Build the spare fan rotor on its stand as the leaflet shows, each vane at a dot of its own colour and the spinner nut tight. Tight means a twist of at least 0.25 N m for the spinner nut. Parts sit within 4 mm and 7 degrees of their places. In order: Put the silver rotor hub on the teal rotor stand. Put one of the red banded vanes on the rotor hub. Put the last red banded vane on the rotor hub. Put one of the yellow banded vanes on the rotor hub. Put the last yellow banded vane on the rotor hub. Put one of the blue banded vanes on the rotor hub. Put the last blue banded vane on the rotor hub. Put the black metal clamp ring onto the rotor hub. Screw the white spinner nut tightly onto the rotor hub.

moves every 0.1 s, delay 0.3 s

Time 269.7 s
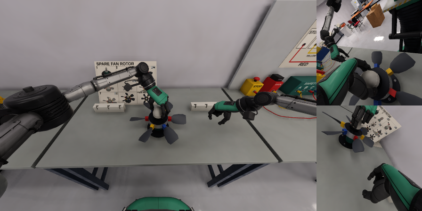C543 R577611338500600499429500570020t515523624i516571626m506544574r490540566l479539560e628535251 L501603342501600500417501556048t516486625i524423626m506423626r490457556l478458551e429549297 E500539

Lt499509500i500491500m500491500r500501502l500501501
Li500491500m500491500r500502506l501502505
Lt499504500r500501504l500502504
Lr500501507l501502506
hold
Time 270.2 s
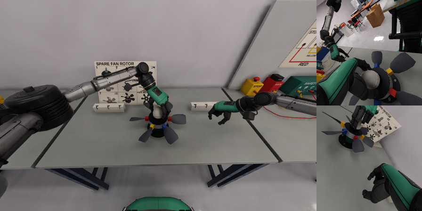C543 R577611338500600499429500570020t515523624i516571626m506544574r490540566l479539560e628535251 L501603342501600500417501556062t515493625i524416626m506416626r490458557l478458551e429549297 E500539

Lr500501505l501501504
Lr500500502
hold
hold
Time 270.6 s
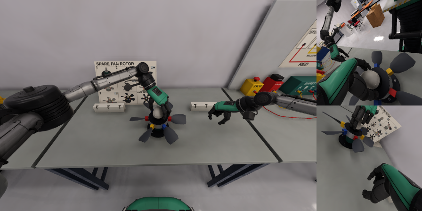C543 R577611338500600499429500570020t515523624i516571626m506544574r490540566l479539560e628535251 L501603342501600500417501556068t515495625i524412626m507412626r490459564l479461558e429549297 E500539

L500499500500494500500
L500500499500485500500
L500501499500472500500
L499500500500460500500e463496487
L499499500500453500500
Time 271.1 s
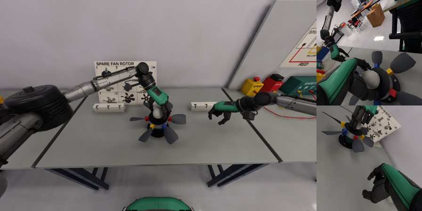C543 R577611338500600499429500570020t515523624i516571626m506544574r490540566l479539560e628535251 L501603342501600500416501554068t515495625i524412626m506412626r490459566l479461559e428549297 E500539

L499499500501451500500
L500499499501453500500
L501499499500456499500
L501499499500457499500
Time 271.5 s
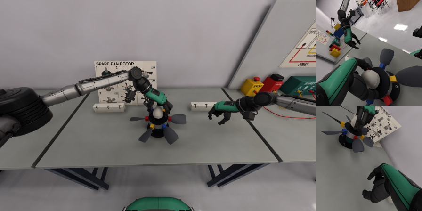C543 R577611338500600499429500570020t515523624i516571626m506544574r490540566l479539560e628535251 L501603343500600500400500505068t515495625i524412626m506412626r490459566l479461559e415548292 E500539

L500500499500456500500
L500500500500455500500
L501500500500453500500
L501499500500452500500
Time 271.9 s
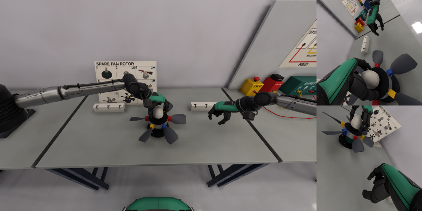C543 R577611338500600499429500570020t515523624i516571626m506544574r490540566l479539560e628535251 L501603342500600500417500444068t515495625i524412626m506412626r490459566l479461559e407542289 E500539

L501499501500451501500
L500500501500451501500e536504516
L500500500500451501500
L500500500500450501500
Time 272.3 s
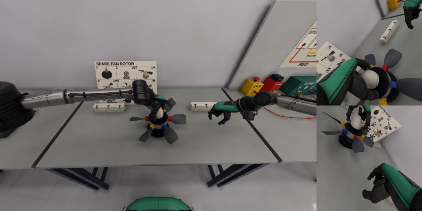C543 R577611338500600499429501570020t515523624i516571626m506544574r490540566l479539560e628535251 L501603342501600500468500405068t515495625i524412626m506412626r490459566l479461559e412543291 E500539

L500500499499450501500e546509511
L500501499499453501500e544501509
L500500499499462502500e536493506
L500500499499472502500e527487504
